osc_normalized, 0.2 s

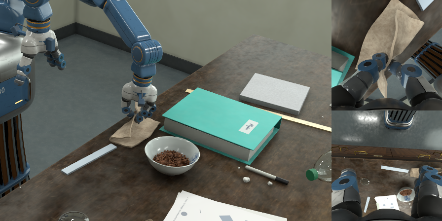R 487 -174 1169, 0 0 -100, 0 100 0, 115, tips 0 -72 116, 15 70 117, -15 70 117. L 620 112 959, -9 -1 -100, -76 -64 8, 9, tips 0 10 115, 16 -7 119, -16 -35 118. Camera 1430 -1161 1833, -42 76 -49, 84 53 10

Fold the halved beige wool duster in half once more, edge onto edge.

[0.000, 0.000, 0.000, 0.000, 0.000, 0.000, -1.00, 0.000, 0.000, 0.000, 0.000, 0.000, 0.000, 0.000, 0.000, 0.000, 0.079, 0.002, -0.051, 0.000, 0.000, 0.000, 1.00, 0.000, 0.000, 0.000, 0.000, 0.000, 0.000, 0.000, 0.000, 0.000]
